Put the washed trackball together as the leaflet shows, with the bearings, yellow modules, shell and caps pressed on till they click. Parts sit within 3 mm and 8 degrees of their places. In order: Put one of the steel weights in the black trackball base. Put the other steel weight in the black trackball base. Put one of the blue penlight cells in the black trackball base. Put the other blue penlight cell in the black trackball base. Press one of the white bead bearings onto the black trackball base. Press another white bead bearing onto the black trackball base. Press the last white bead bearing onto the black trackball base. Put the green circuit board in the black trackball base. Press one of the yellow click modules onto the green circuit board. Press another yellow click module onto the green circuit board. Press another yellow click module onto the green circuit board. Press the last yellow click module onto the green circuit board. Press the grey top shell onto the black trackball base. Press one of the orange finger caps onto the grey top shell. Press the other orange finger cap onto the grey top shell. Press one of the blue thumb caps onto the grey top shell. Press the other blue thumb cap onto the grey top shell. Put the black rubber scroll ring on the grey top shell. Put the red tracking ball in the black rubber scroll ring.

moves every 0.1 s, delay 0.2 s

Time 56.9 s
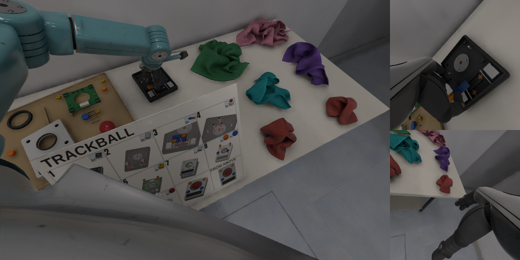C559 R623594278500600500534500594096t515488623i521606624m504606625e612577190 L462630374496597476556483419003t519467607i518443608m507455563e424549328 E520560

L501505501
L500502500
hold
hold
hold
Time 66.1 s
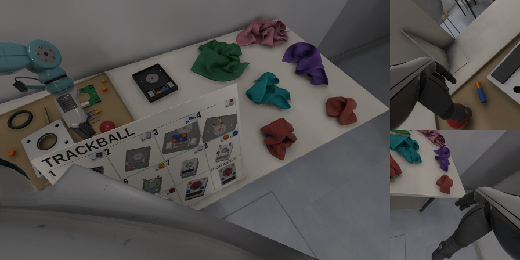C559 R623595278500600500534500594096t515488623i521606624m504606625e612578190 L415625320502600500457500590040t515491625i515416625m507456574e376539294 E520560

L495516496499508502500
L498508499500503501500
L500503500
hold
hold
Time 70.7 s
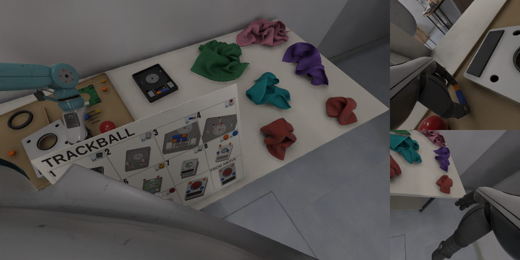C559 R623595278500600500534500594096t515488623i521606624m504606625e612578190 L412637317500600499474501596029t515484624i515424625m507456565e379548296 E520560

hold
Le498509493
hold
Le499510493
Le499512493
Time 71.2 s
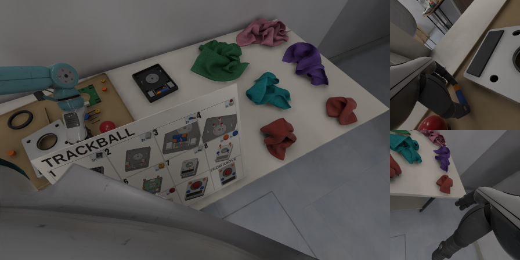C559 R623595278500600500534500594096t515488623i521606624m504606625e612578190 L412637317500600498474502596030t515484624i515424625m507455563e378551293 E520560

Le499513492
Le500513492
Le501515491
Le501517489
Le503520489
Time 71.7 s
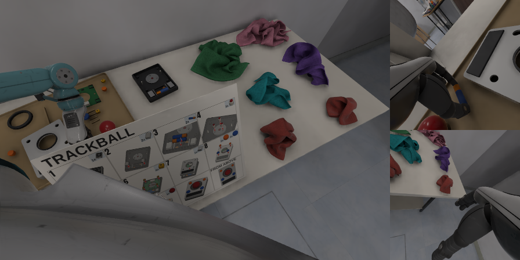C559 R623595278500600500534500594096t515488623i521606624m504606625e612578190 L412637317500600499474501596030t515484624i515424625m507455563e378558289 E520560

L501500500e504522489
Le506525488
Le509528487
L500500500500500500500e510524489
Le506513494
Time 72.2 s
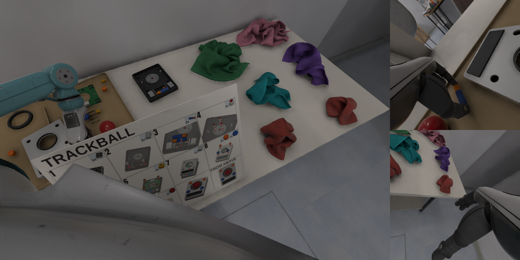C559 R623595278500600500534500594096t515488623i521606624m504606625e612577190 L412637317500600499474501596030t515484624i515424625m507455563e380571282 E520560

hold
hold
L500500500
hold
L500497500
L499493500500499500500e495491502
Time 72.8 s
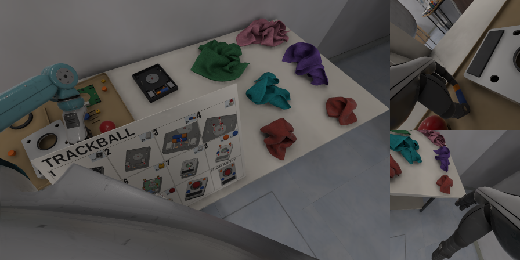C559 R623595278500600500534500594096t515488623i521606624m504606625e612578190 L411637317500600499473501596030t515484624i515424625m507455563e382574281 E520560

L494485497500495500500e487478500
L488477495500489500500e480465496
L482478491500481499500e480469485
L475486488499475499500e484484471
L469493486499469500500
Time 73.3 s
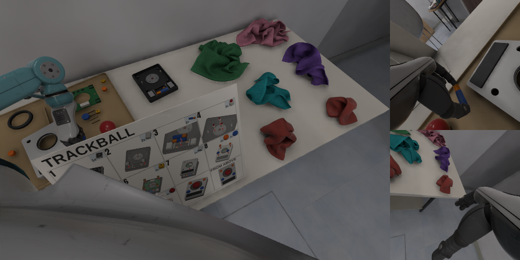C559 R623595278500600500534500594096t515488623i521606624m504606625e612578190 L407629315501600499458501591030t515484624i515424625m507455563e374562278 E520560

L462497483500463500500
L457499480500459500500t500487498
L454500479499457501500
L455501480499457501500
L456501480499457501500
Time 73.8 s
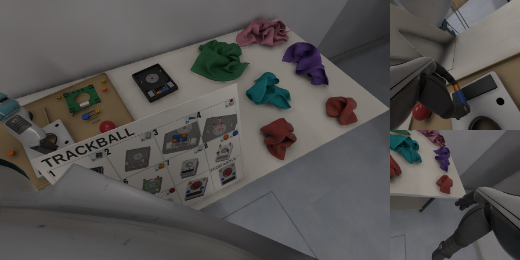C559 R623595278500600500534500594096t515488623i521606624m504606625e612578190 L386626306502600499410502543030t515484624i515424625m507455563e373566253 E520560

L457501480500458501500
L460503481500461501500
L466506484500466500500
L476511489500476500500
L485514493500485501500
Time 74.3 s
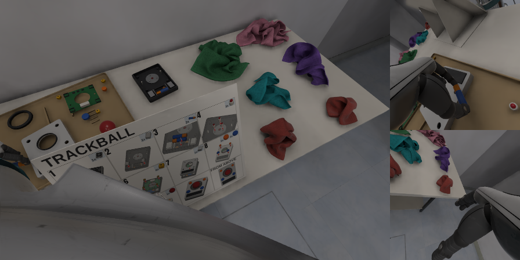C559 R623595278500600500534500594096t515488623i521606624m504606625e612578190 L364628296502600500405502470030t515484624i515424625m507455563e378570235 E520560

L493511497500493501500
L498506500
L500502501500500501500
hold
hold
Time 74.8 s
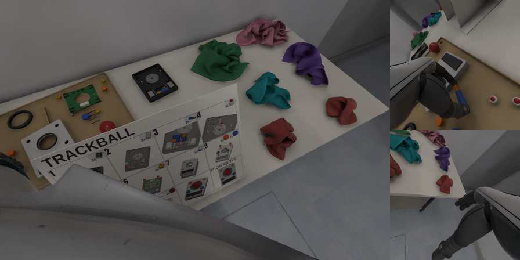C559 R623595278500600500534500594096t515488623i521606624m504606625e612577190 L360632294502600501410502457030t515484624i515424625m507455563e380572234 E520560

L500501500
L500503500
L500505500
L500505500
L500505500
L500505500
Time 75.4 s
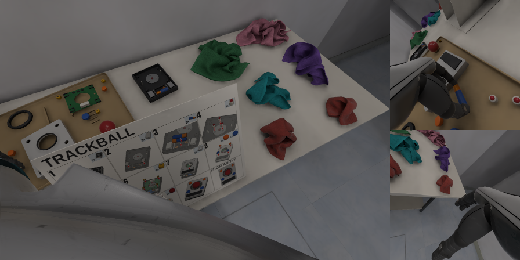C559 R623595278500600500534500594096t515488623i521606624m504606625e612577190 L360634294501600500410501457030t515484624i515424625m507455563e380573234 E520560

L500505500
L500505500
L500505500500500499500
L500505500
L500504500
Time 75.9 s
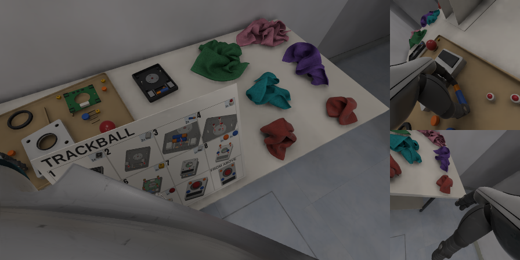C559 R623595278500600500534500594096t515488623i521606624m504606625e612577190 L360637294501600500410501457030t515484624i515424625m507455563e380574235 E520560

L500500500
hold
hold
hold
hold
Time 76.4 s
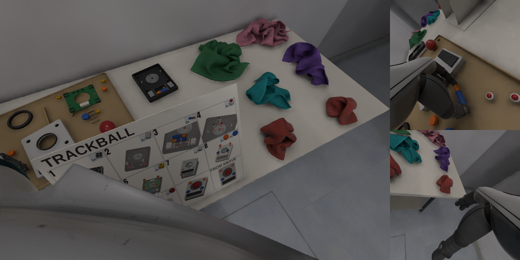C559 R623595278500600500534500594096t515488623i521606624m504606625e612578190 L360637294502600500410502457030t515484624i515425625m507455563e380574235 E520560

hold
Lt500492499i501508499
Lt500499500i500501500
Lt500501500i500499500
Lt500501500i500498500
Lt500502500i500498500
Lt500503500i500498500
Lt500506500i500493500m500501504
Lt500507500i500494500m500502507
Lt500504500m500502507
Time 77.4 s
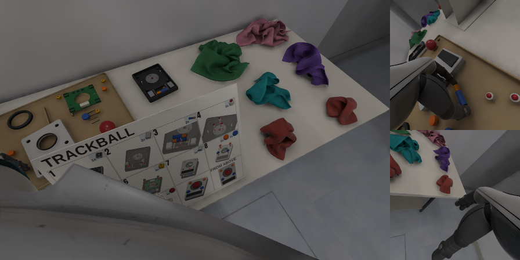C559 R623595278500600500534500594096t515488623i521606624m504606625e612577190 L360637294502600500410502457036t515489624i515420626m507455564e380574235 E520560

Lm500500506
Lt500498500m500499504
Lm499499503
hold
Lm500500501
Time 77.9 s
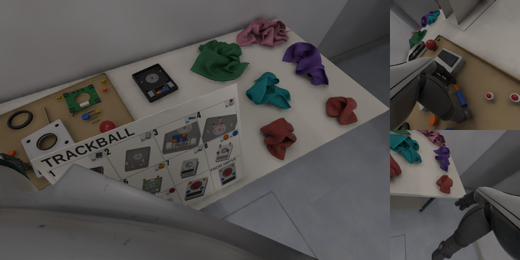C559 R623595278500600500534500594096t515488623i521606624m504606625e612577190 L360637294502600500410502457040t515491624i515416625m506456573e380574235 E520560

hold
L500498500
L500494500
L500489500t501500500
L500483500
L500482500
L500485500
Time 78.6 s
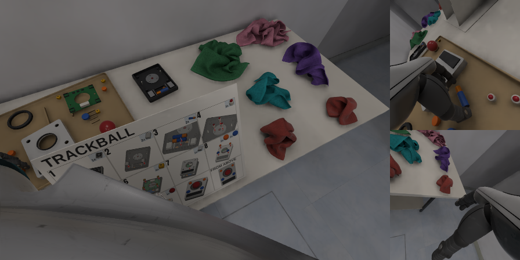C559 R623595278500600500534500594096t515488623i521606624m504606625e612578190 L360633294502600500410502457040t515491624i515416625m506456574e380572234 E520560

L500490500
hold
hold
hold
Li501499500
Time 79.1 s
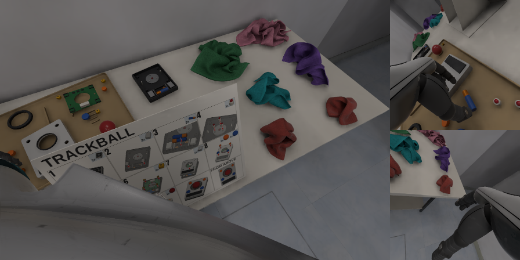C559 R623595278500600500534500594096t515488623i521606624m504606625e612578190 L360628294502600500410502457040t515491624i515416625m506456574e379571233 E520560

Lt500504501i500494501
Lt500512501i500487500
Lt500517500i500483499
Lt500516498i501486498
Lt500510498i500492498
Li500497499
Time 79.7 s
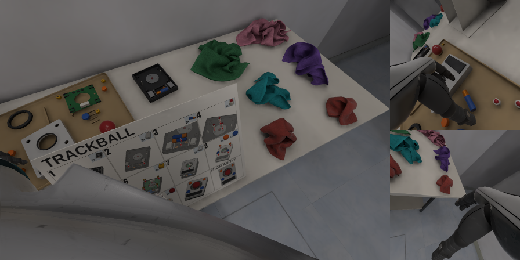C559 R623595278500600500534500594096t515488623i521606624m504606625e612577190 L360628294502600500410502457066t515508624i515397625m506456574e379571233 E520560

hold
hold
L500500500500498500500
L500500500500495500500
L500500500500487500500
L499500500500478500500t500498501i500504501
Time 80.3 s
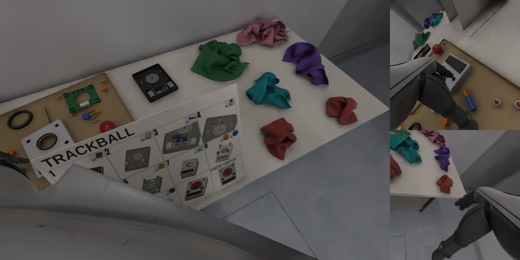C559 R623595278500600500534500594096t515488623i521606624m504606625e612577190 L360628294502600500411502454071t515512623i515396624m506456574e380571232 E520560

L499500499501469499500t500492501i500509501
L499501499501462499500t500489501i500513500
L499501499502458500500t500487501
L498500499502457500500t500490501i500509491
L498500499502456500500t500495499i500511483
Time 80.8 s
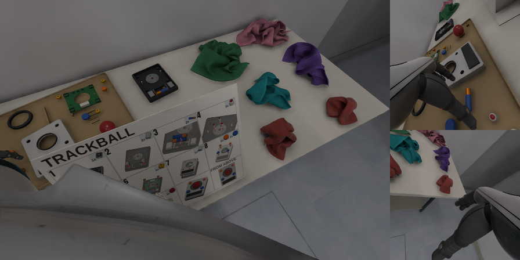C559 R623595278500600500534500594096t515488623i521606624m504606625e612577190 L360628294502600503452503412054t515502625i515410625m506456574e390577219 E520560

L499501500502457500500t500499497i501511484
L500505500502459500500t500495493i501510491
L500510500501463500500t500490486i501510498
L500516501501472500500t501489484i501505500
L500519500501481500500t501490488i501505500
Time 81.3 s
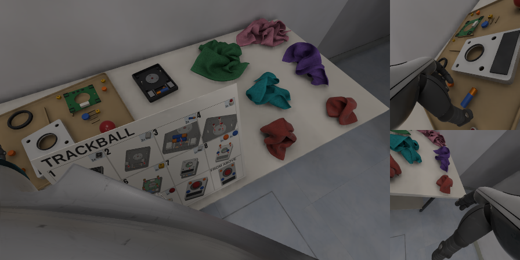C559 R623595278500600500534500594096t515488623i521606624m504606625e612578190 L359630293498600506526506404034t516490619i516427608m506456574e407584210 E520560

L500516500500490500500t501491494
L500510500t501491498
Lt500499499i500502499
L500502500500500500500t500499499i501504498m500500498
L500500500i499500500m500500501
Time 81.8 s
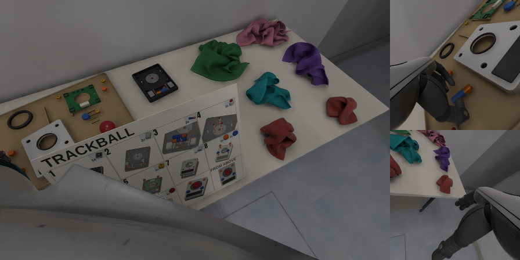C559 R623595278500600500534500594096t515488623i521606624m504606625e612577190 L359636294497600506543507410018t517477606i517432608m506456574e413590212 E520560

Lt500496500i499499500m500500501
L500501500t500500501i500499500
L500505500t500499500i500499500
L499508500501501500500t500499500i500501500
L499509500t500496499i500504499m500500498
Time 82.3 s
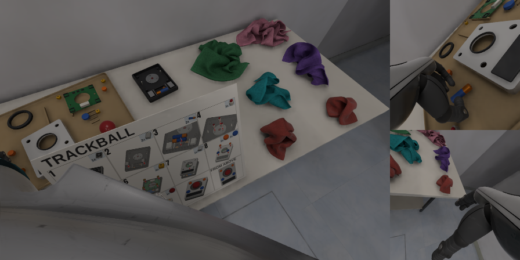C559 R623595278500600500534500594096t515488623i521606624m504606625e612578190 L359637294497600506543507410017t517476606i517433607m506456574e413590212 E520560

L500508500500501500500t501494498i501506498m500500497
Lt501499501i500499501m500500501
Lt500501501m500500502
L500500500t500500501i500501501
Lt500496500i500505500
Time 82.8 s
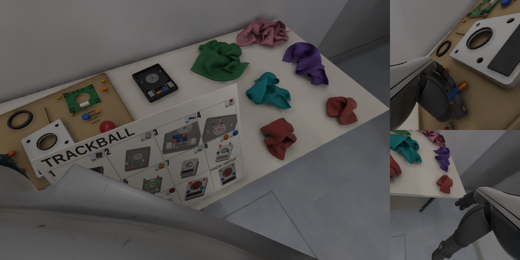C559 R623595278500600500534500594096t515488623i521606624m504606625e612577190 L359640294497600507542507410012t517472606i518434607m506456574e414590213 E520560

hold
Lt500496500i500505500
Lt500497500i500505500
Li500505500
Lt500498500i500502500
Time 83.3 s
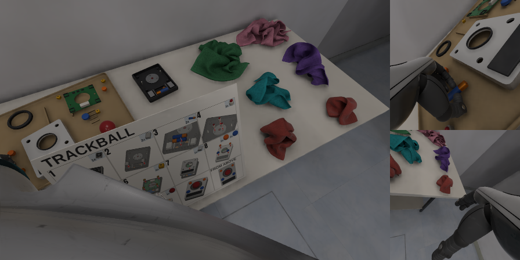C559 R623595278500600500534500594096t515488623i521606624m504606625e612577190 L359640294497600507542507410004t517468606i518441608m507456574e414591213 E520560

Lt500500499i500501499
Lt501498498i501504498m500500497
Lt501495497i501506496
Lm500500497
Lt500493497i501508496m500500497
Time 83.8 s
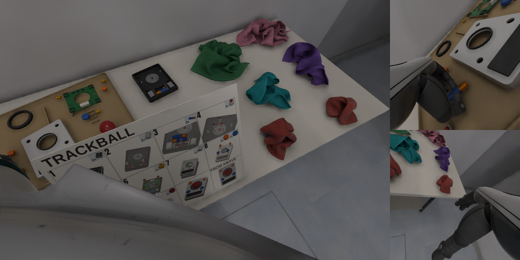C559 R623595278500600500534500594096t515488623i521606624m504606625e612578190 L359640294497600507542507410003t518467606i518442608m507456572e414590213 E520560

Lm500500497
Lm500500497
Lm500500497
L500500500
L500497500m500500497
L501491502
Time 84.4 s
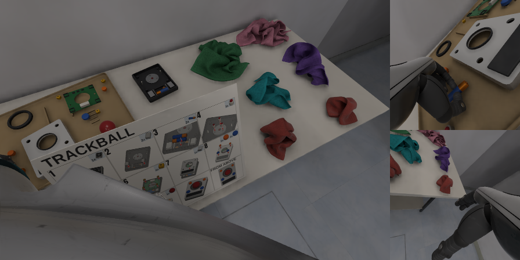C559 R623595278500600500534500594096t515488623i521606624m504606625e612578190 L359640294497600507542507410002t518467607i518442608m507456567e414591213 E520560

L506478508500499500500m500500497
L513467515499499500500
L523460527497498500500e492506514
L532457538496497500500m500499499
L539456545496496500500
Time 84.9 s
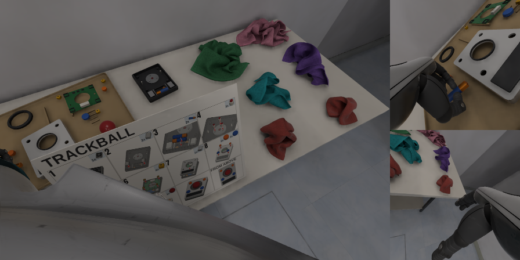C559 R623595278500600500534500594096t515488623i521606624m504606625e612577190 L363630298497600505543506410002t518467607i518443608m507456564e411591215 E520560

L542456549496496500500
L544457550496496499500
L545460549495496499500
L546470546495496499500
L546481544495497499500
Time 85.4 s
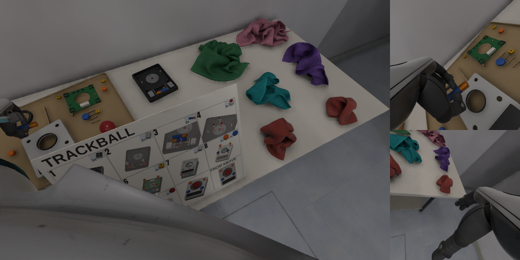C559 R623595278500600500534500594096t515488623i521606624m504606625e612578190 L385607323497600498549500413003t518467607i518443608m507455563e397595245 E520560

L546490543495498499500
L547496542496499500500
L549499540496500499500e499479558
L549500538496500499500e494468555
L548501536496500499500e500466553
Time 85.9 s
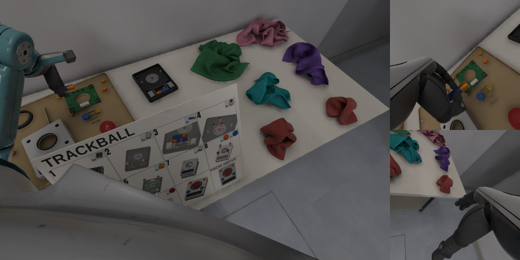C559 R623595278500600500534500594096t515488623i521606624m504606625e612578190 L410599346497599489554492416003t518467607i518443608m507455563e394588281 E520560

L549501534496500498500e513471551
L551500533496501498500e524477548
L552500532496501498500e533483543
L553501530496501498500e540487538
L553501528496501498500e545491533
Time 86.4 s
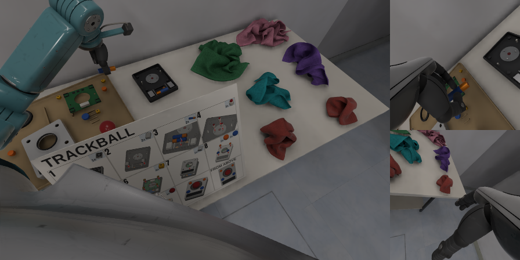C559 R623595278500600500534500594096t515488623i521606624m504606625e612577190 L435599364498598481554485417003t518467607i518443608m507455563e403574308 E520560

L548502525497502498500
L542503521498502498500
L531506515498501498500
L519508509
L510508504
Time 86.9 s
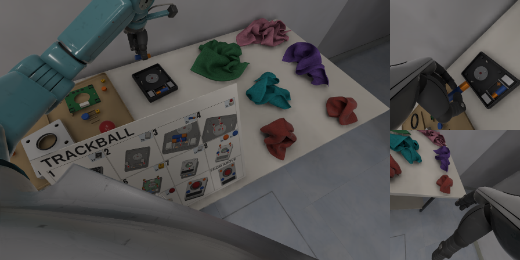C559 R623594278500600500534500594096t515488623i521606624m504606625e612577190 L459600377499597474554479418003t518467607i518443608m507455563e424570321 E520560

L504506501
hold
hold
hold
Le496494502
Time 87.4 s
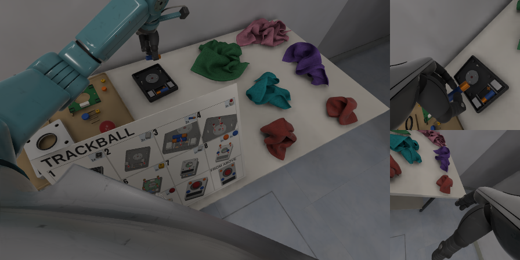C559 R623594278500600500534500594096t515488623i521606624m504606625e612577190 L463603379500597474553478418003t518467607i518443608m507455563e427570321 E520560

Le490486504
Le487481506
Le488479506
Le489478506
Le490477506
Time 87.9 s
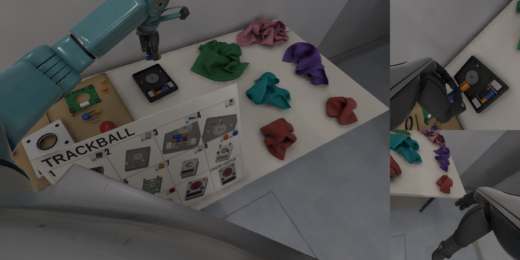C559 R623595278500600500534500594096t515488623i521606624m504606625e612577190 L463603379499597474553478418003t518467607i518443608m507455563e422563323 E520560

Le491477505
L500499501e493476505
Le495476504
Le497477504
L499499500e497480503
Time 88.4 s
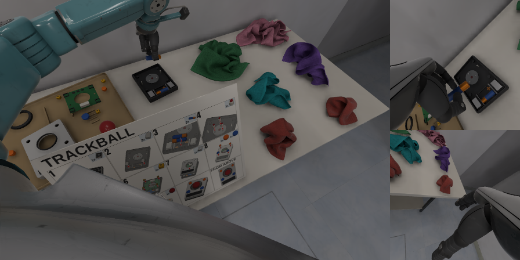C559 R623594278500600500534500594096t515488623i521606624m504606625e612577190 L463603379500597474553478418003t518467607i518443608m507455563e418551326 E520560

Le498490501
hold
hold
hold
L500502500
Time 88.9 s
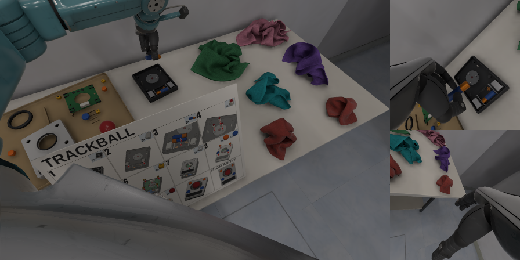C559 R623595278500600500534500594096t515488623i521606624m504606625e612578190 L463603379500596474553478418003t518467607i518443608m507455563e417546327 E520560

L500506500
L500515500499500500500
L500525500
L500533500498499500500
L501537501498499499500
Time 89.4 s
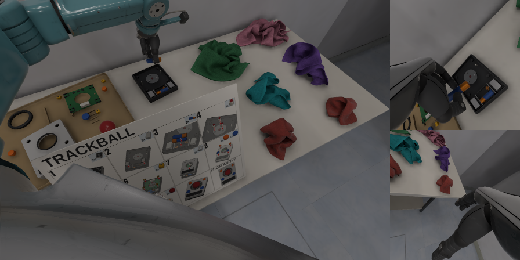C559 R623595278500600500534500594096t515488623i521606624m504606625e612578190 L463609379500596473553477418003t518467607i518443608m507455563e418549327 E520560

L500539501498499499500
L500538500498499500500e510514499
L500534500e510512499
L501528500499500500500e509511499
L500519500
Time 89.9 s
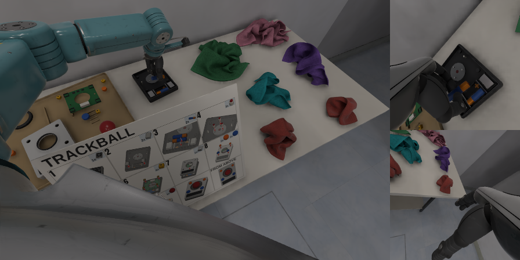C559 R623595278500600500534500594096t515488623i521606624m504606625e612578190 L463629379501595469554473420003t518467607i518443608m507455563e424557326 E520560

L500510500
hold
hold
hold
L499500500502499498500
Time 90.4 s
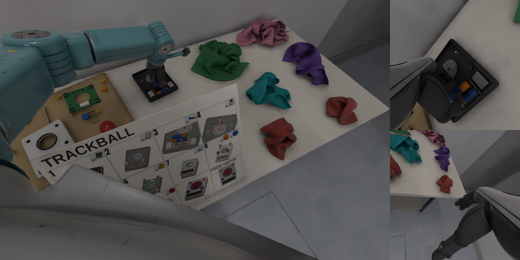C559 R623594278500600500534500594096t515488623i521606624m504606625e612577190 L463634379501595468554473421003t518467607i518443608m507455563e425559326 E520560

L499501500504499495500
L499501500505499493500
L499501500505499493500
L499501500505499493500
L499502500505499492500
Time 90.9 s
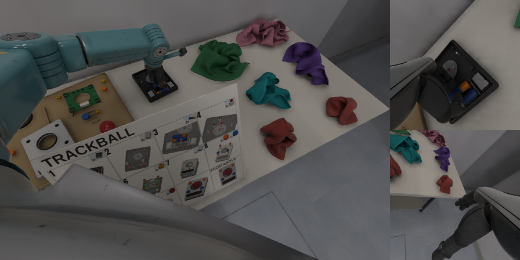C559 R623594278500600500534500594096t515488623i521606624m504606625e612577190 L463635379509596474553473420003t518467607i518443608m507455563e420560324 E520560

L500502500504499494500
L500503500502500497500
L500503501
L500504500
L500504500
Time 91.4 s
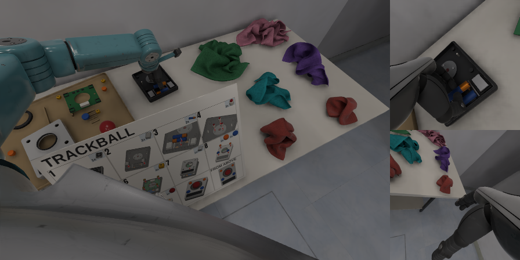C559 R623595278500600500534500594096t515488623i521606624m504606625e612578190 L463636379518596480552474419003t518467607i518443608m507455563e415561322 E520560

L499504500
L500504500
L500504500
L500504500
L500505500
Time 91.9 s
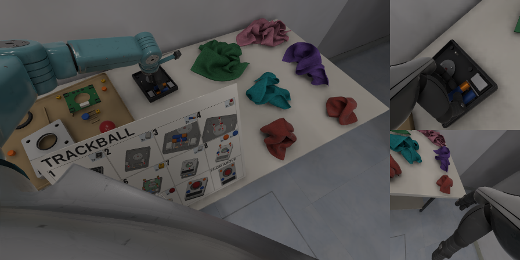C559 R623594278500600500534500594096t515488623i521606624m504606625e612577190 L463638379518596480552474419003t518467607i518443608m507455563e416562322 E520560

hold
L500500500
hold
L501500500
hold
